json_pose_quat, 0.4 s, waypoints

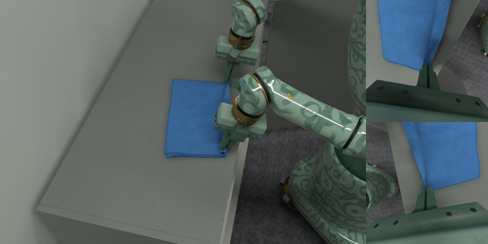R 440 -295 879, 24 -3 -97, 78 -59 21, 3. L 579 -104 875, 25 -18 -95, -76 57 -31, 3. Camera 914 337 1613, -29 -58 -76, -86 50 -6
{"right": {"position": [0.440, -0.295, 0.879], "rotation": [0.067, 0.885, 0.449, 0.102], "gripper": 0.003}, "left": {"position": [0.579, -0.104, 0.875], "rotation": [0.072, -0.442, 0.883, -0.139], "gripper": 0.003}}

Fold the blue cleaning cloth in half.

{"right": {"position": [0.411, -0.271, 0.878], "rotation": [0.060, 0.915, 0.379, 0.124]}, "left": {"position": [0.582, -0.101, 0.875], "rotation": [0.084, -0.375, 0.913, -0.135]}}
